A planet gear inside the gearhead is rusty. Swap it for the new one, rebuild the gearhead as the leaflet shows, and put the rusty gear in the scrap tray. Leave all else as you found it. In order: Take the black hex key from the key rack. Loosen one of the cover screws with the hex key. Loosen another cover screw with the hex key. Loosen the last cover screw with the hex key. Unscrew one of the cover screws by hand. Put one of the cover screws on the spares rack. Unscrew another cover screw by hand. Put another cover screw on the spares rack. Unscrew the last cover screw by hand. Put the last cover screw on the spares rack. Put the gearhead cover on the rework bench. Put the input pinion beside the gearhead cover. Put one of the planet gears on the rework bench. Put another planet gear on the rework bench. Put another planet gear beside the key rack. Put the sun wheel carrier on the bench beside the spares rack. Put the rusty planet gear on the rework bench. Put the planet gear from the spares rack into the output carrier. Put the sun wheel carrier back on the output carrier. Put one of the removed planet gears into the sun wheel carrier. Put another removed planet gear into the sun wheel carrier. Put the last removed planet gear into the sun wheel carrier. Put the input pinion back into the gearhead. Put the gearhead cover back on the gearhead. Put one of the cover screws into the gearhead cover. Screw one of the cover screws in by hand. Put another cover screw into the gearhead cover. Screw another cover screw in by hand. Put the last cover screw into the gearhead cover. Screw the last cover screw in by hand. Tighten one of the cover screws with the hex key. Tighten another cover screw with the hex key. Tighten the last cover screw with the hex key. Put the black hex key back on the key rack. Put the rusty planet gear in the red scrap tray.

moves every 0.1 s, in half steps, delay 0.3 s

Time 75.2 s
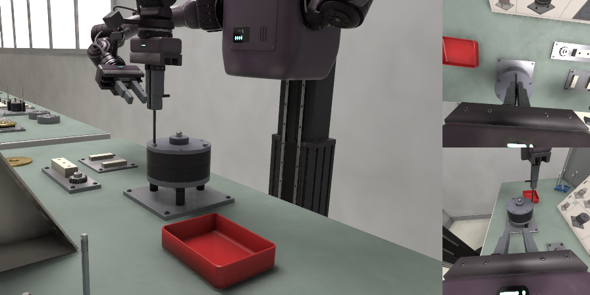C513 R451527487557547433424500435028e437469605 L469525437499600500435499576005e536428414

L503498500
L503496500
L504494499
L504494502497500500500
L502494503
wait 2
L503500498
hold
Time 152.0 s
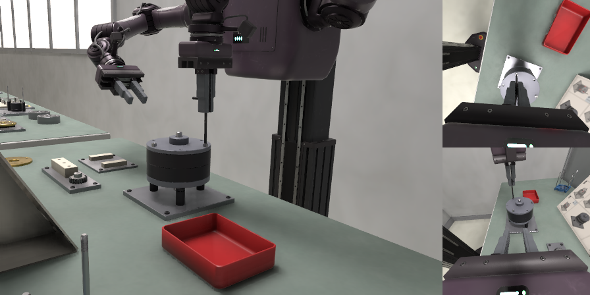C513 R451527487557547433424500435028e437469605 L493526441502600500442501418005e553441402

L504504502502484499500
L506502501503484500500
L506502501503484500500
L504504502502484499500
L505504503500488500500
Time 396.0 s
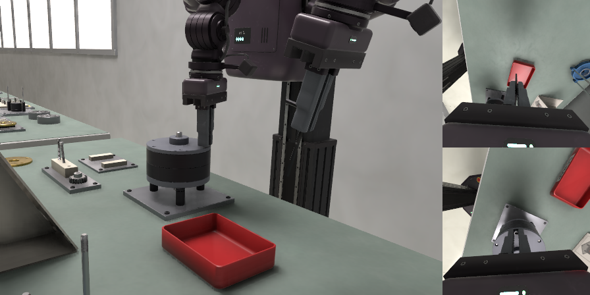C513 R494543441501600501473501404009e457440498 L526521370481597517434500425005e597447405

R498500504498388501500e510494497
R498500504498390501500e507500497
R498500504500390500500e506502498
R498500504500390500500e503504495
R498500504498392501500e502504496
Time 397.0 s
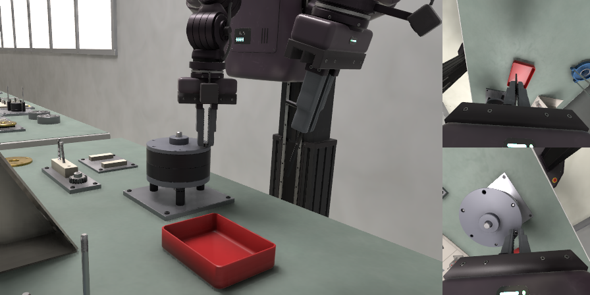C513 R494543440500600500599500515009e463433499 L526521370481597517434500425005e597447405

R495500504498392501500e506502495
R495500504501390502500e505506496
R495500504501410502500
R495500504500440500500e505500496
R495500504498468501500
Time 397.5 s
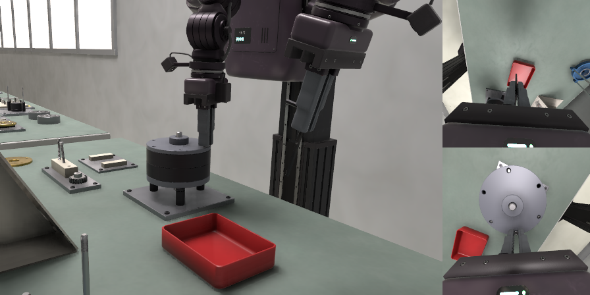C513 R494543440501600500537500593009e463432499 L526521370481597517434500425005e597447405

hold
R495500504501498502500
hold
R500498503500500500500
hold
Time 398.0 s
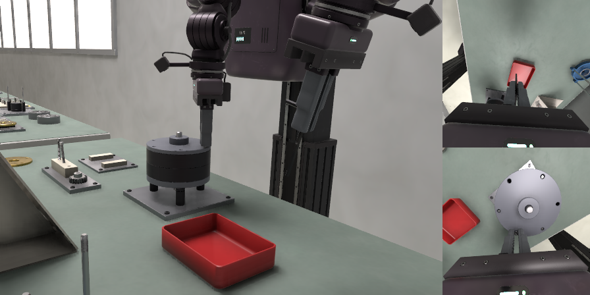C513 R494543440501600500486500599009e463432499 L526521370481597517434500425005e597447405

hold
hold
hold
R500498503500500500500
hold
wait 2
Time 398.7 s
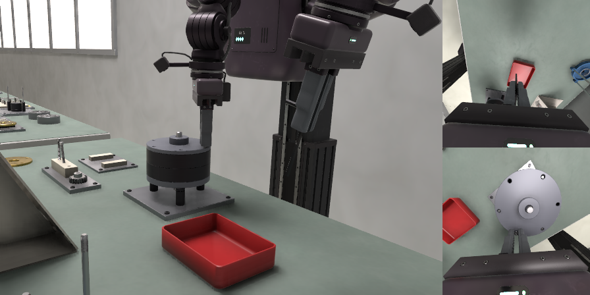C513 R494543440501600501485500599009e463432499 L526521370481597517434500425005e597447405

R500498503500500500507
hold
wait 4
R501500504498506501500
R498500504500520503500
R498498504500542503500
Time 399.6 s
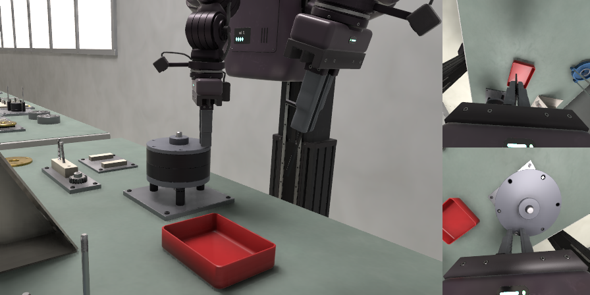C513 R494542440501600501485499599016e463432499 L526521370481597517434500425005e597447405

R500498503500574500500
R498500504500600500500
R499500506500608500500
R501498504500608500500
R501498502500610500500
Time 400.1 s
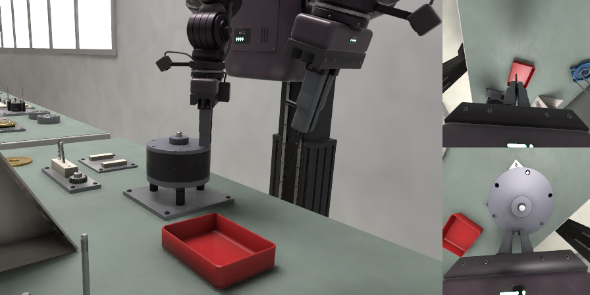C513 R494542440500600500510500600016e461434498 L526521370480597517434500425005e597447405

R501500502498610501500
R501500504501610502500
R501500504500610500500
R500500503500610500500e495518497
R498498504500610500500e502506496
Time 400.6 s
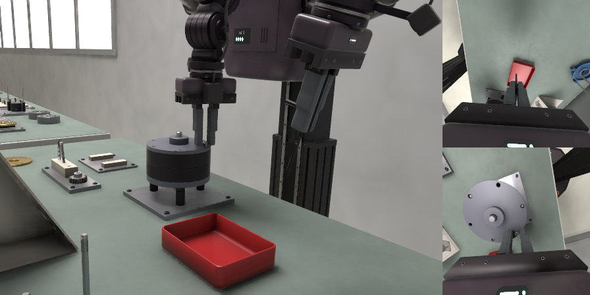C513 R493543440500600500594500533016e454444498 L526521370481597517434500425005e597447405

R500498503501610502500e507498497
R501500504501608502500e505502496
R501498504498608501500e505500496
R500498503498610501500e503498498
R500498503500610500500e505502496
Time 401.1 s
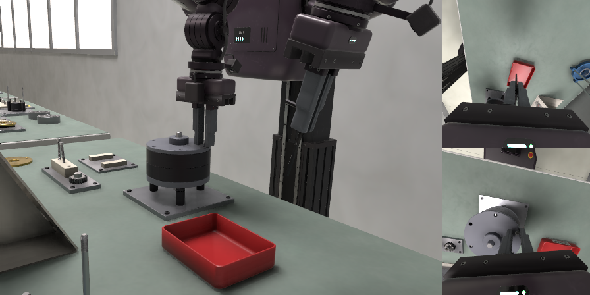C513 R493543441501600500582500443016e453448498 L526521370481597517434500425005e597447405

R500498503500610500500e506500498
R501498504500610500500e503502498
R501498504500610500500e505500496
R500500503500612500500e502506496
R500500503500610500500e503506498
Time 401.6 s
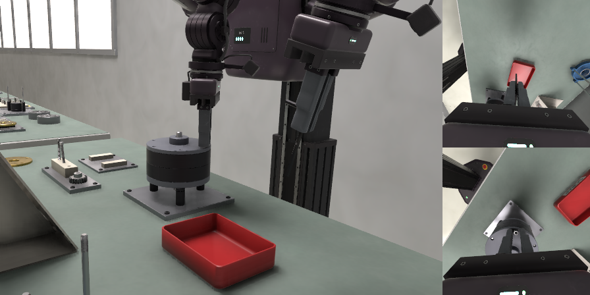C513 R493543441500600500482500402016e453448498 L526521370481597517434500425005e597447405

R500498503500610500500e503500498
R501498504500596500500e505498496
R501498504500554500500
hold
hold
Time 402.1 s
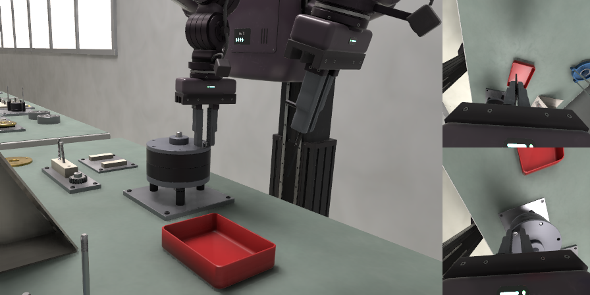C513 R493543441500600500406500467016e453448498 L526521370481597517434500425005e597447405

R500498503500500500495
hold
R502498503500500500495
hold
R497500502498500501497
hold
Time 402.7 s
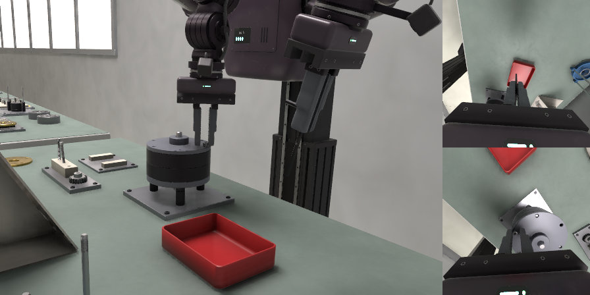C513 R493543441500600501400500490016e453448498 L526521370481597517434500425005e597447405

hold
R498498504500500500500
hold
hold
hold
hold
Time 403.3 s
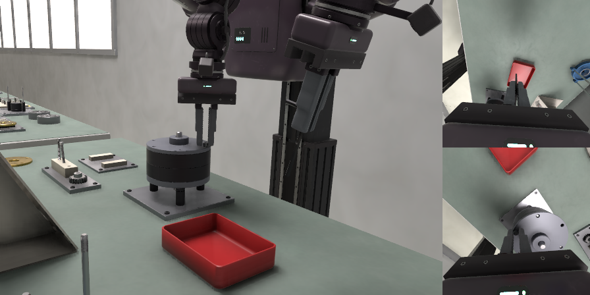C513 R494543441500600500400500490011e453448498 L526521370481597517434500425005e597447405

R497498502500486500500
R497498502500444500497
R497500502498406501500e519470498
R497500502498392501500
R497500502498390501500
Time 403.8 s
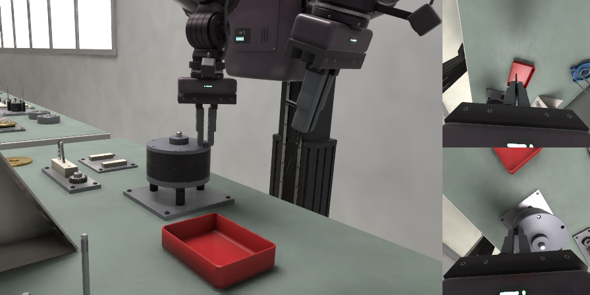C513 R494543441501600500402501480009e453448498 L526521370481597517434500425005e597447405

R497500502500390500500e526466497
R498500504498388501500
R498500504498388501500
R498500504500388503500
R498500504500390503500
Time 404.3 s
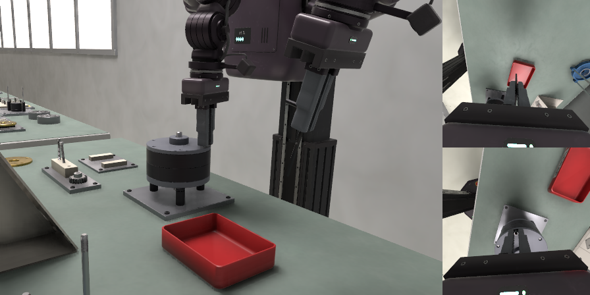C513 R494543441501600500465501406009e457440498 L526521370481597517434500425005e597447405

R498500504498388501500e513492497
R498500504500388500500e503502498
R498500504500390500500e503504498
R498500504500390500500e502504496
R498500504498390501500e502504496
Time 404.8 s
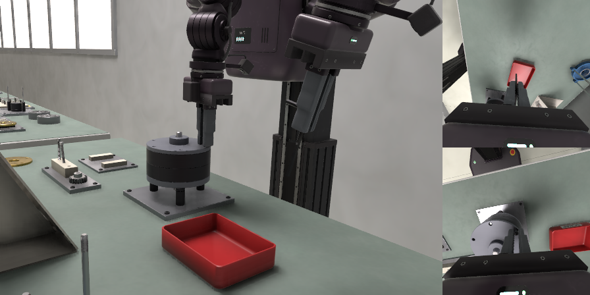C513 R494543440500600500564500423009e462433499 L526521370480597517434500425005e597447405

R498500504498390501500e505500496
R498500504500390500500e505502496
R498500504500390500500e502504496
R498500504500390500500e503504498
R498500504500390500500e506502495
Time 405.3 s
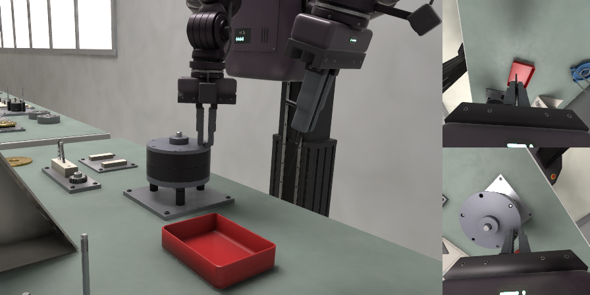C513 R494542440500600500600500507009e462433499 L526521370481597517434500425005e597447405

R498500504500390500500e506502495
R498500504500390500500e502504496
R498500504500400500500e505502496
R495500504498428501500e503504498
R495500504498458501500e499508496
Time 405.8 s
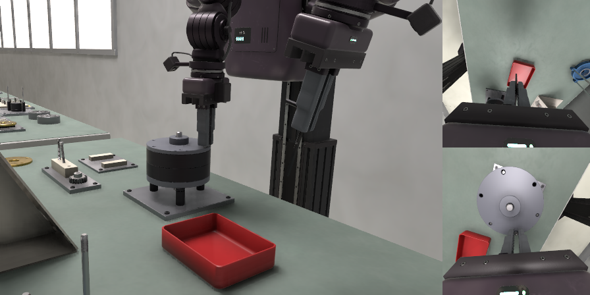C513 R494542440500600500534499594009e463432498 L526521370480597517434500425005e597447405

R495500504500482500500
hold
L500498503
hold
R500498503500500500500
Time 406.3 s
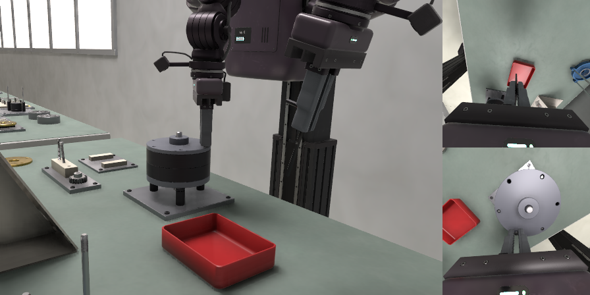C513 R494542440501600500487500599009e462433499 L526521370480597517434500425005e597447405

hold
hold
hold
R501498504500500500500
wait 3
R501498504500500500507
hold
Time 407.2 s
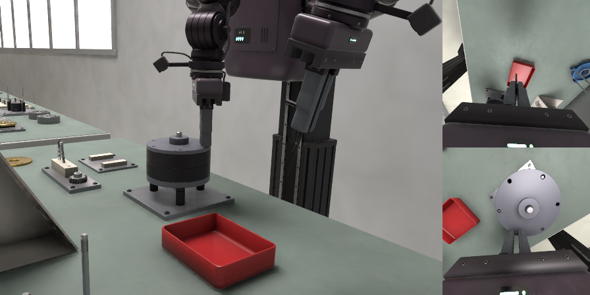C513 R494542440501600500486500599009e462433499 L526521370481597517434500425005e597447405

hold
hold
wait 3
R498500501500514503500
R497500502500532503500
R497498502498562501500
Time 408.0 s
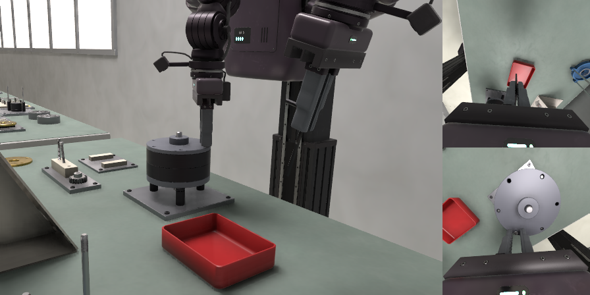C513 R494542441501600500486500599016e462433499 L526521370480597517434500425005e597447405

R500498503500590500500
R500500503500606500500
R501500504500610500500
R501498504500610500500
R500498503500610500500
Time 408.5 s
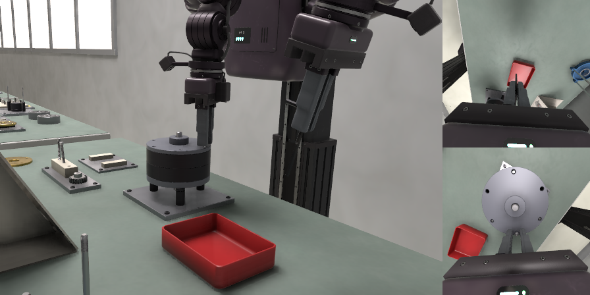C513 R493542440500600500540500592016e459437498 L526521370481597517434500425005e597447405

R500500503500610500500
R501500504501608502500
R501498504501610502500e501514494
R501498504500610500500e503504498
R501498504498610501500e504498499
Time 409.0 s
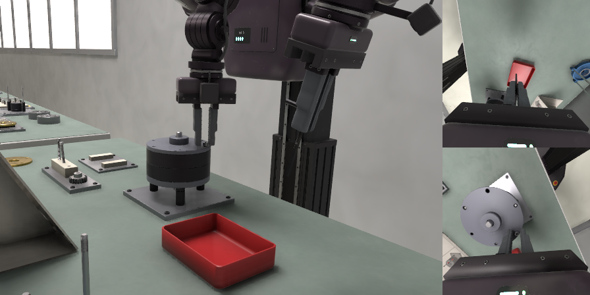C513 R493543440501600500599499511016e453447498 L526521370481597517434500425005e597447405

R500498503500610500500e505498496
R500498503500610500500e505500496
R500500503500610500500e505500496
R500500503500608500500e505504496
R500498503500610500500e505500496
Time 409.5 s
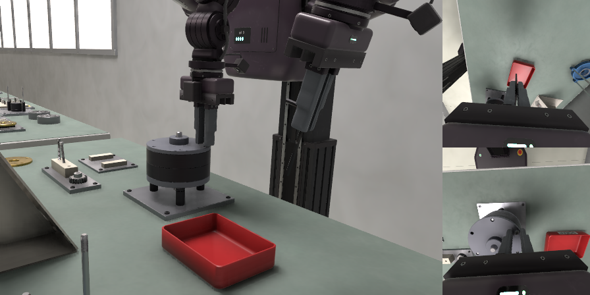C513 R493542440501600500559500419016e453448498 L526520370480597517434500425005e597447405

R501498504500610500500e505500496
R501498504500610500500e505500496
R501498504500610500500e505500496
R500498503500610500500e503506495
R500498503500610500500e505504496
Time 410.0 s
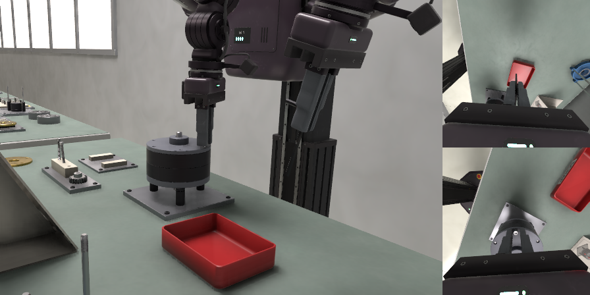C513 R493542441500600500460500408016e453448498 L526521370481597517434500425005e597447405

R500500503500606500500e502508496
R500498503500572500500
R500498503500528500500
R501500504
R501498504500500500495
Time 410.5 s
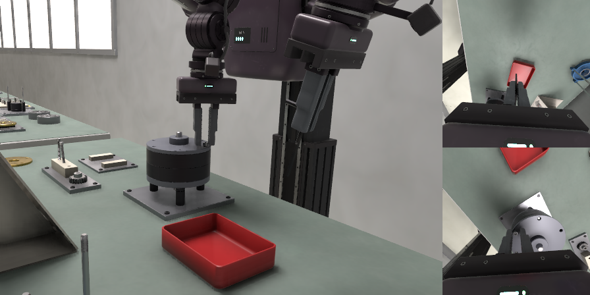C513 R493542441500600500401500484016e452449498 L526520370480597517434500425005e597447405

hold
R501498504500500500495
hold
R500500503500500500496
hold
R497500502500500500497
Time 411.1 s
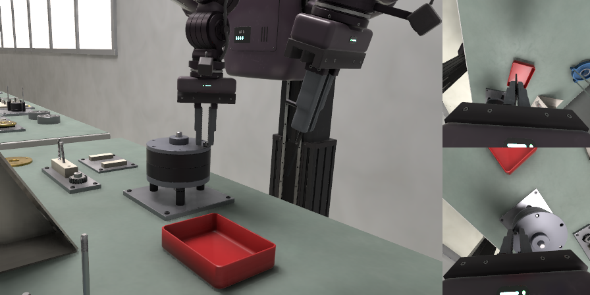C513 R493542441500600500400500490013e452449498 L526521370481597517434500425005e597447405

hold
R497500502498496501500
R497500502498462501500
R497500502500420500500e514476499
R497500502500396500500
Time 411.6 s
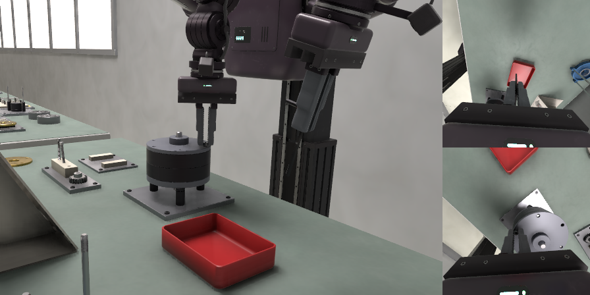C513 R494542441500600501400501490009e452450498 L526521370480597517434500425005e597446405

R498500504498390501500
R498500504498388501500e523464497
R497500502498388501500
R498500504498388501500
R498500504498390501500
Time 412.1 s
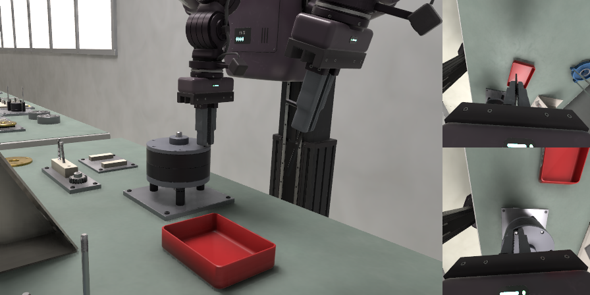C513 R494542441501600500439500421009e454444498 L526521370480597517434500425005e597447405

R498500504501390502500e534466498
R498500504501388502500
R498500504498390501500e519486498
R498500504498390501500e503502498
R498500504500390500500e500506497
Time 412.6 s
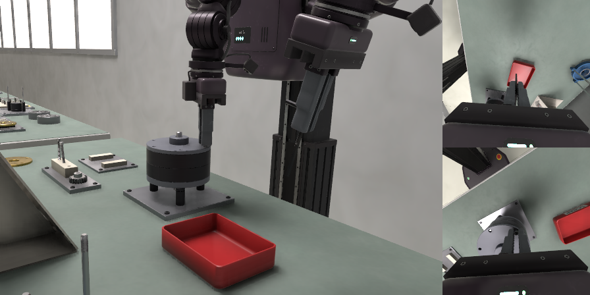C513 R494542441501600500529500404009e461434498 L526521370481597517434500425005e597447405

R498500504500390500500e499508496
R497500505500390500500e499506496
R497500505500390500500e505502496
R497500505498390501500e505502496
R497500505498390501500e502506496
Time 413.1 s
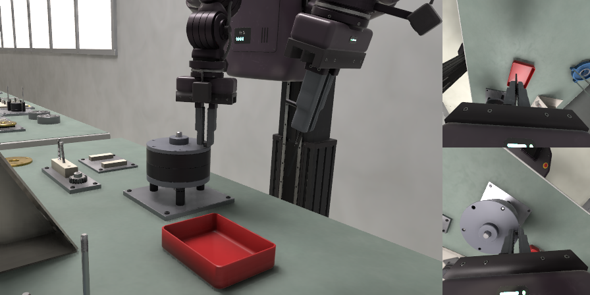C513 R494542440501600500599500488009e462433499 L526521370480597517434500425005e597447405

R497500505500392500500e503504495
R497500505500390500500e506502495
R495500504500390500500e506504495
R495500504501392502500e503506495
R495500504500416503500
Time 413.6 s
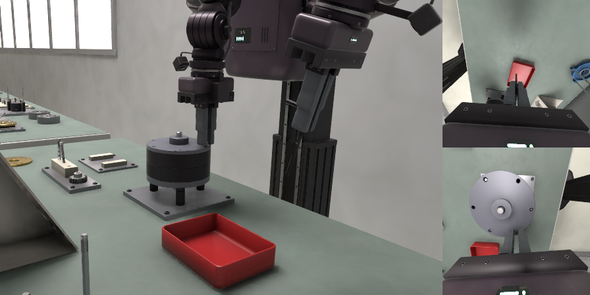C513 R494542440501600500560500580009e462432499 L526521370480597517434500425005e597447405

R495500504498446501500
R495500504500472500500e505502496
hold
hold
R500498503500500500500
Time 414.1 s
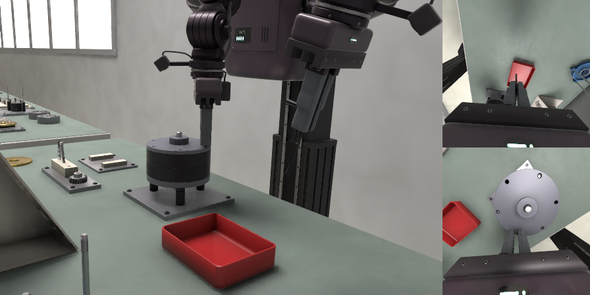C513 R494542440501600500488500599009e463431499 L526521370480597517434500425005e597447405

hold
hold
hold
R500498503500500500500
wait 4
R500498503500500500507
hold
hold
hold
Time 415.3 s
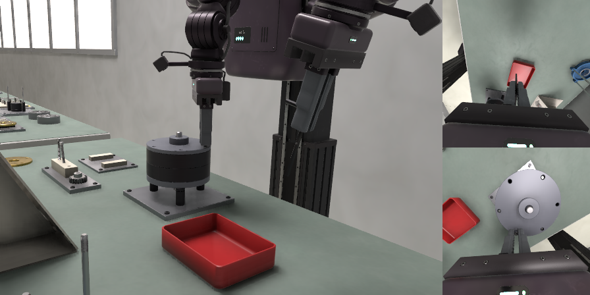C513 R494542440501600501485500599009e463432499 L526521370481597517434500425005e597447405

R501500504498508501500
R501500504500524503500
R498500504500550503500
R500500503500580500500
R500498503500602500500
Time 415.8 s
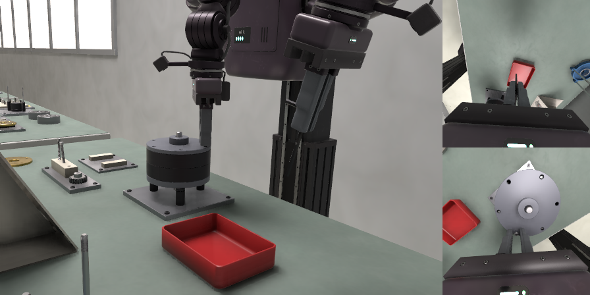C513 R494542440501600500490500600016e463432499 L526521370481597517434500425005e597447405

R498498504500608500500
R500498503500610500500
R502500503500610500500
R501500504501610502500
R500498503501610502500
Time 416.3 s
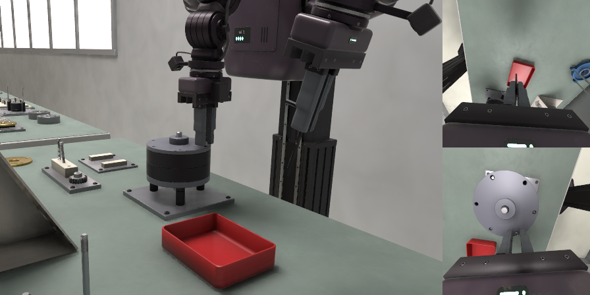C513 R493542440501600500568499573016e457439498 L526521370481597517434500425005e597447405

R500498503498608501500
R501500504498608501500e500510497
R501500504500610500500e506498495
R500498503500610500500e505500496
R500498503500610500500e505498496
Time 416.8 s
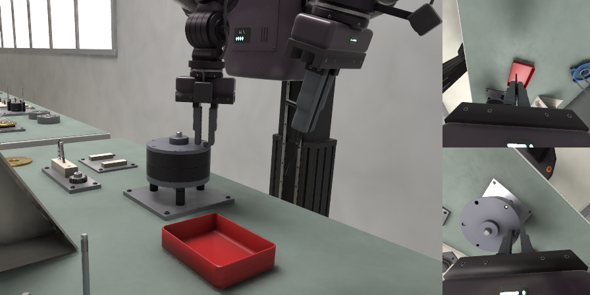C513 R493542440500600500598500478016e452448498 L526521370481597517434500425005e597447405

R501498504500610500500e505502496
R501498504500610500500e505500496
R501500504500610500500e503508498
R500498503500610500500e505504496
R500498503500610500500e505502496
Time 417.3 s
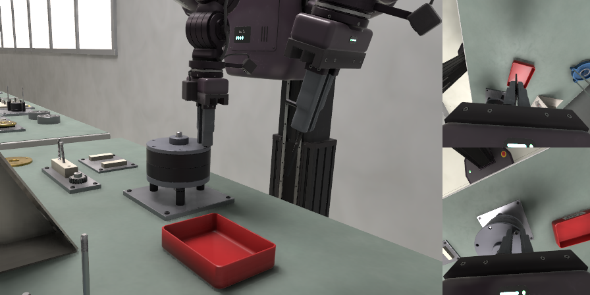C513 R493542441500600500529500404016e453448498 L526521370481597517434500425005e597446405

R500498503500610500500e505500496
R501500504500610500500e505500496
R500498503500610500500e505502496
R500498503500610500500e505500496
R501498504500588500500
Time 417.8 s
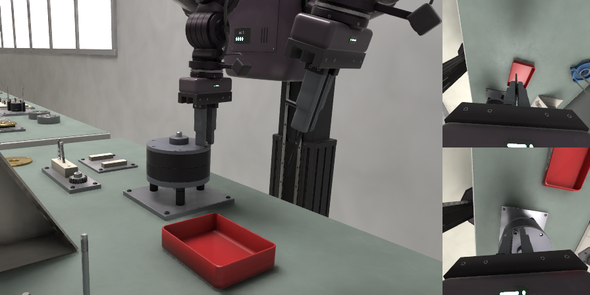C513 R493542441500600500432500427016e453448498 L526521370481597517434500425005e597447405

R501498504500544500500
R500500503500512500500
hold
R501500504500500500495
hold
